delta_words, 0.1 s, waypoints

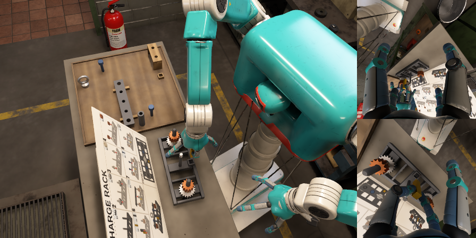R 78 872 427, 1 100 0, 24 0 -97, 8, tips 0 -11 123, 78 0 121, 0 10 123, -84 0 118. L 263 816 235, -34 92 20, 20 28 -94, 126, tips 0 73 123, 73 0 123, 0 -73 123, -73 0 123. Camera 1005, 3 85 53, 100 -3 0

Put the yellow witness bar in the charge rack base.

R down 20 near 2 cw 3 tipleft 1 close 8t500515490i500500500m500478485r500500500 L up 1 tipaway 0
